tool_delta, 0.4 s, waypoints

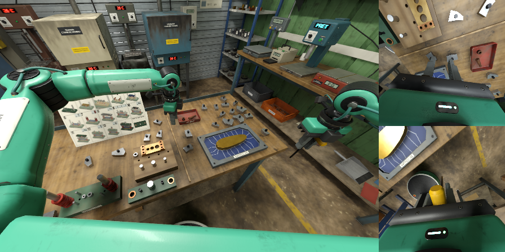R 427 392 276, 0 100 0, 100 0 -6, 19. L -75 426 456, 0 100 -1, 15 1 99, 33. Base. Head 3 46. Camera 610, 0 72 69, 100 0 0

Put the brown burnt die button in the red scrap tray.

R499501500500500500493 L499499500500500500500 B450522622 E500500
